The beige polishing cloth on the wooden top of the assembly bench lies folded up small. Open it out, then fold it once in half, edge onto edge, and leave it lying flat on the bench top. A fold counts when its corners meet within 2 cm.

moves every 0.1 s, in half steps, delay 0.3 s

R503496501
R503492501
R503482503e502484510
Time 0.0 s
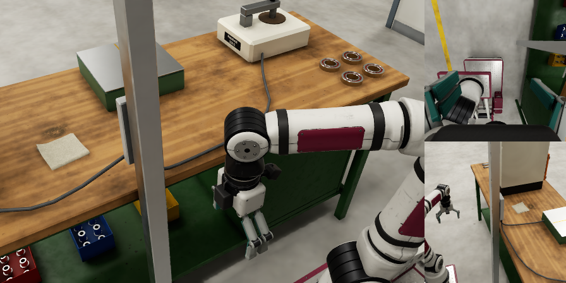C541 R511666376500600500448500585120e599602373

R503468503e502466516
R503456503e502458516
R503448501e502458516
R503448503e503458514
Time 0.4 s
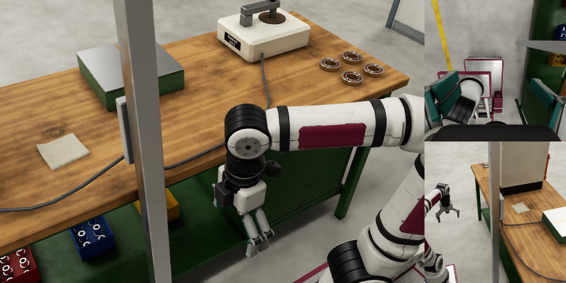C541 R512662376501600500448500585120e600599374

R503454501e503458512
R503458501e500458511
R503456501e502458510
R503458501e502458510
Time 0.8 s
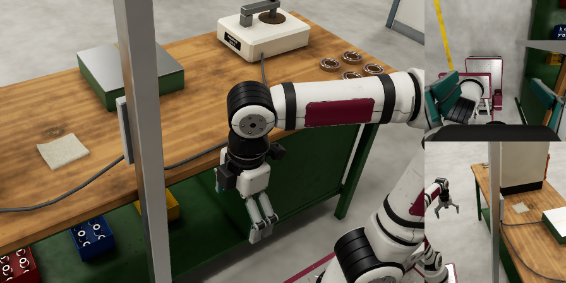C541 R512652376501600500448500586120e600589377

R500460500e500458511
R500458500e498458512
R500458500e500458511
R500464500e497458510
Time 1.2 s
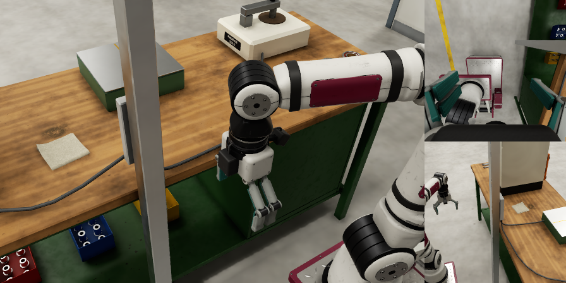C541 R512643376501600500448500586120e600580380

R497478499e497464508
R497490499e498482505
hold
hold
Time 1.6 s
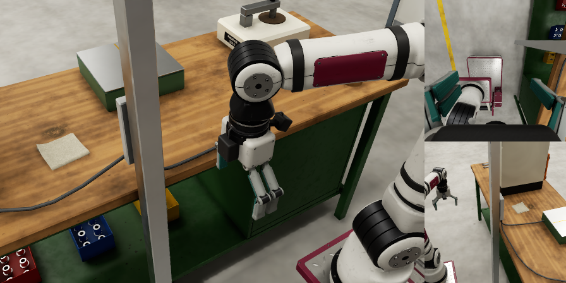C541 R512636376501600500448500586120e599571382

hold
hold
hold
hold
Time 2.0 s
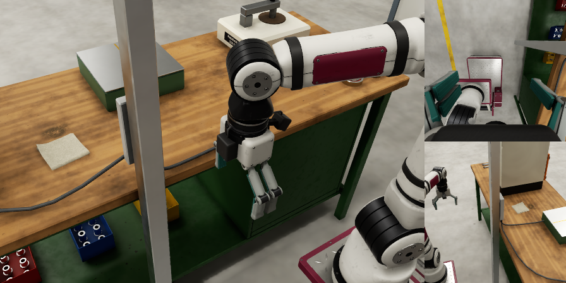C541 R511636376501600500448500585120e599571382

R500498504
R497498508
R495500510
R494500513503500501500
R491502516e494500491
R490504519503500501500e493500488
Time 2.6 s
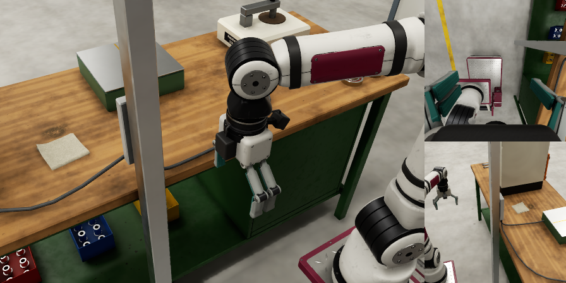C541 R510636377501600501448500585120e598571382

R490504523503500501500e490500491
R489504526504498500500e489500494
R486506531504498500500e487500494
R485508534e487498494
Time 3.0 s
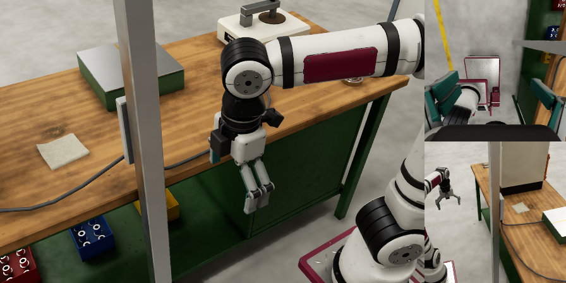C541 R508638381500600502448498585120e596571380

R486508536503500503500e485498495
R486510540505498502500e483500496
R487512544504498500500e480500497
R487512548504500500500e478500500
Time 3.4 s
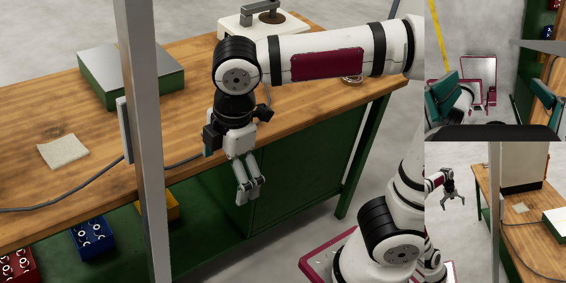C541 R504640389499600505447495585120e593571379

R488512550504500500500e477502502
R488514552504498500500
R490514558
R494516561502498499500
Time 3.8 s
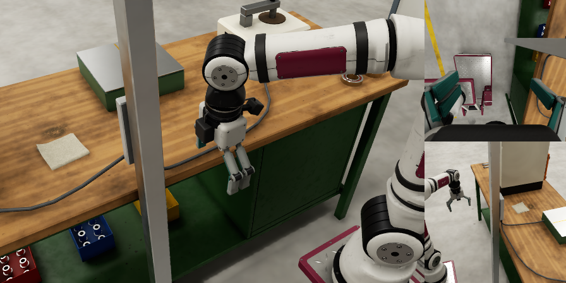C541 R501643398499600508447493584120e588571379

R496516562502498499500
R498516565503498501500
R498516565
R503516568503498501500e484502526
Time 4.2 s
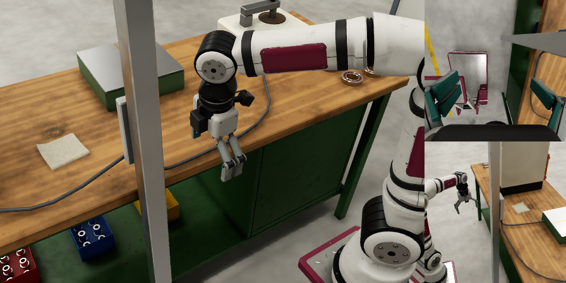C541 R499648412500600509445492583120e583571381

R506516569501496502500e490502530
R511518582e491504536
R514522589501496502500e492506540
R516518580501498504500e496504534
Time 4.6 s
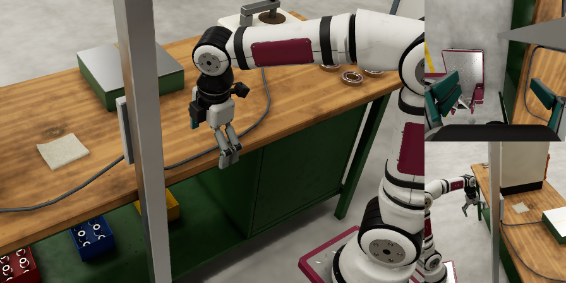C541 R499652426499599510443491582120e580572385

R518514568501498504500e501504530
R521512565501498504500e504504531
R525512568500498504500e506504532
R526510565500498504500e508504531
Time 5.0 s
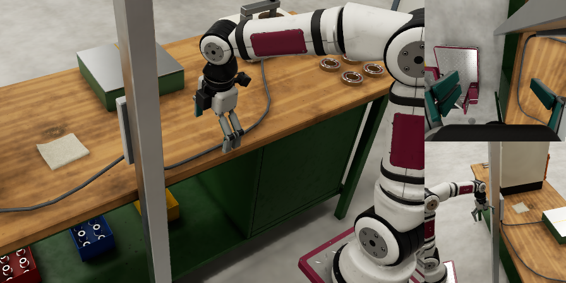C541 R502656442497599510442490581120e578573393

R527510563501500504500e512506530
R529508557501500504500e515506526
R530506555502498506500e517504526
R529504553502498506500e518504523
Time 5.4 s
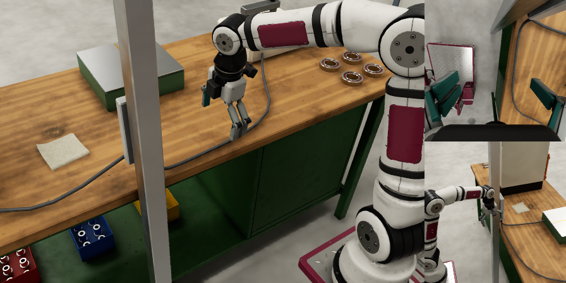C541 R507659456494599510441488580120e580574401

R531504550502500506500e520504522
R531502546502500506500e519504521
R531500541502500506500e520504518
R528500538502500506500e519504516
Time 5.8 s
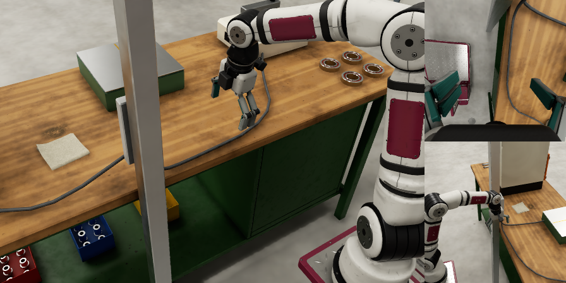C541 R514661470489599511441485580120e584575406

R527500537501500504500e519504514
R525498531501500504500e518504512
R524498527501500504500e516502509
R522498523503500503500e516502507
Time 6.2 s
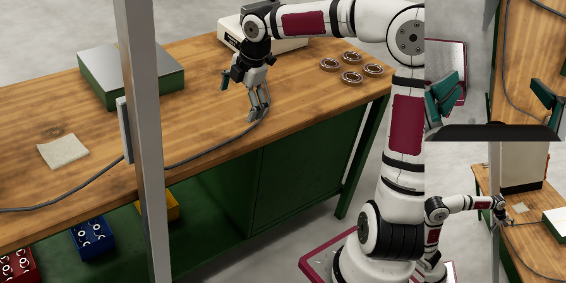C541 R520662478486598512442482579120e588576410

R519498521503500503500e516502507
R517496515
R513496510501500502500
R509498507
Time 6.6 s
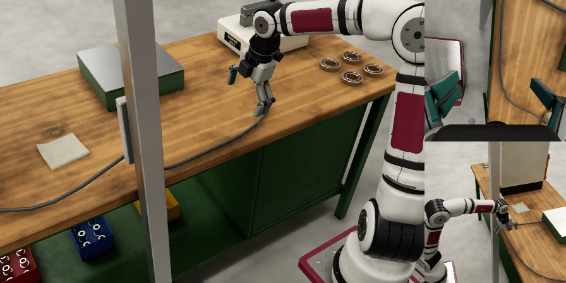C541 R524662483483598514442479579120e591577412

hold
hold
hold
hold
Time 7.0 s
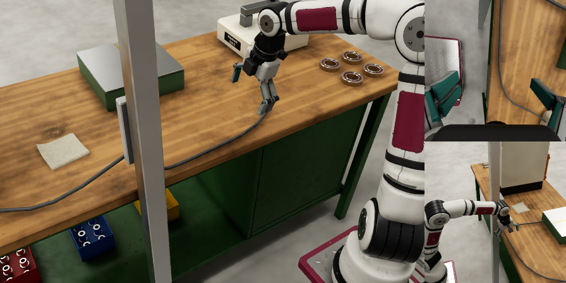C541 R526662484483598514442479579120e592577413

R502496499
R504494499
hold
R502496499
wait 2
R462506524505484507460
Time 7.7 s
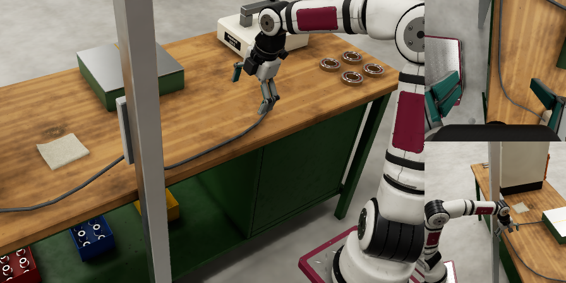C541 R526661484483598514442479579120e592576412

R423516545509470512460
R410522555510466513460e492546594
R410518555511466513460e488550591
R412518554511466513460
R409520553512464515460
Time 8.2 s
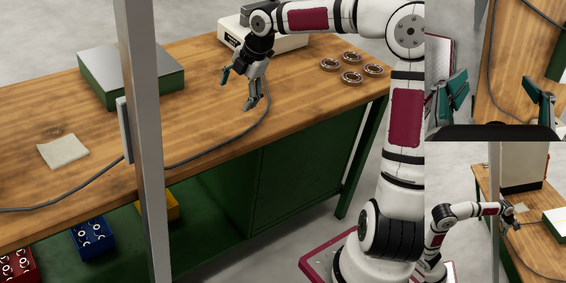C541 R510665494473595514429470564073e591583426

R409520553510464515472
R411518552510466515500
R408518549512464515500
R406520539513464516500
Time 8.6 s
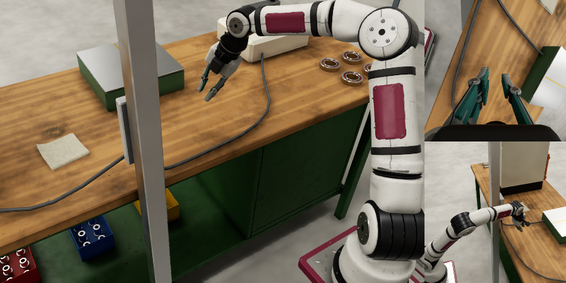C541 R490670505460591512418459540013e585596444

R402524517509470518500
R402526496508478520500
R399526479506480521500
R401526472504480520500
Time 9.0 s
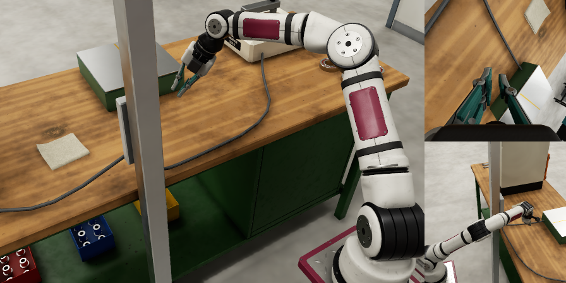C541 R468676511447585506417447517013e574613457

R402526470504482520500
R402526470506482521500
R404526469506480521500
R403526467504482520500
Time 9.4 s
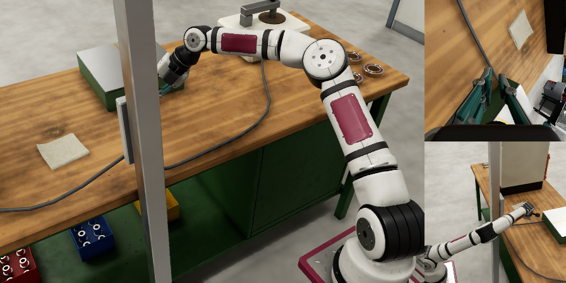C541 R449682507437577501423437505013e563625462

R404528465501486519500
R407530459500492517500
R410530458500494515500
R412530457498496516500
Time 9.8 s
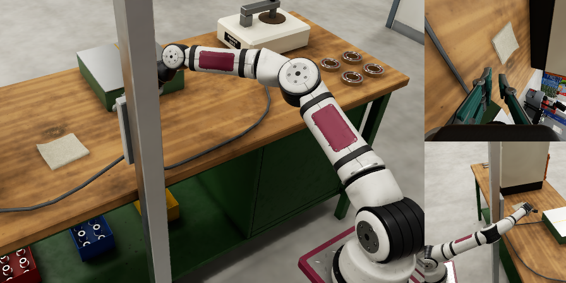C541 R425690498426567493433426493013e549640463

R423532462498498512500
R432534464499498509500
R448532473
R465528482
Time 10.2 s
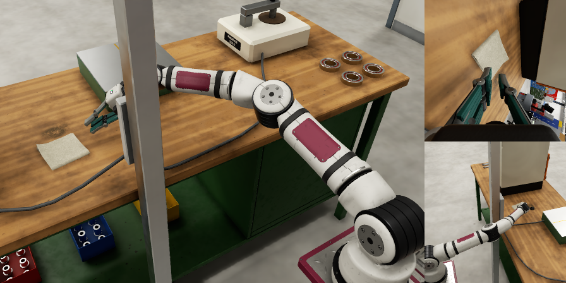C541 R408697490421561489440420492013e535653457

R480514488
hold
hold
hold
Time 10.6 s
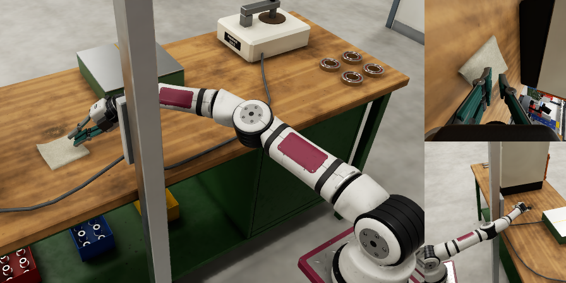C541 R399704486420559489441419492013e525660451

hold
hold
R503494501
R503492501
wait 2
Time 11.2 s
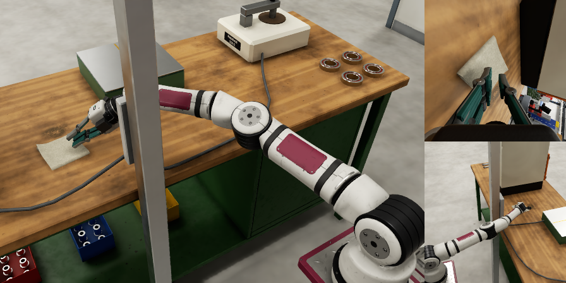C541 R399704486420559489442419492013e525660451

hold
R504498499
R504502499
R502506499
R502506499
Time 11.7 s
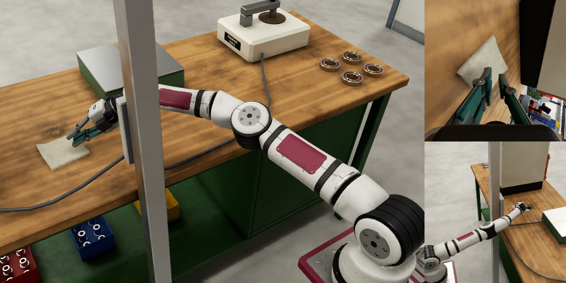C541 R399704486420559489442419492013e526660451

R502506499
R502506499
R501506497
R503506497
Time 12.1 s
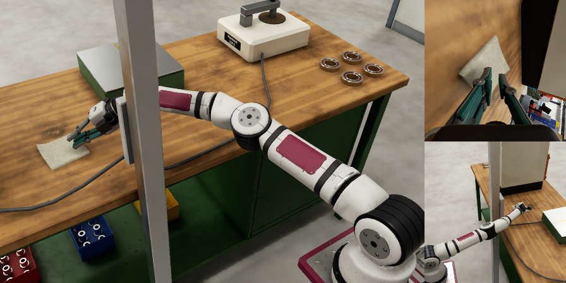C541 R399706486420559489442419492013e525662451

R504508499
R502508499
R502506499
R502504499
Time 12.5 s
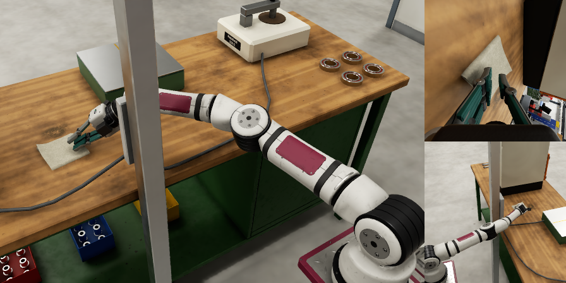C541 R399708486420559489442419492013e525663451

R502504499
R501506497
R504506499498500501500
R502496499500500500500
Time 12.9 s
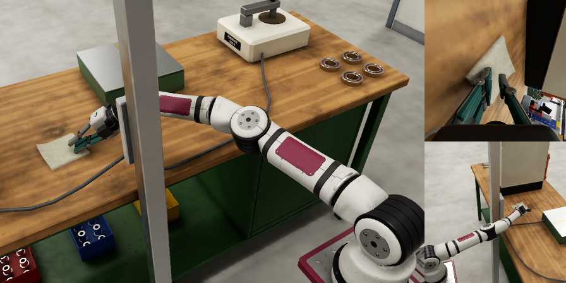C541 R399711486420559489442419492013e525664451

R502494499
R501494497500500500500
R504496499
hold
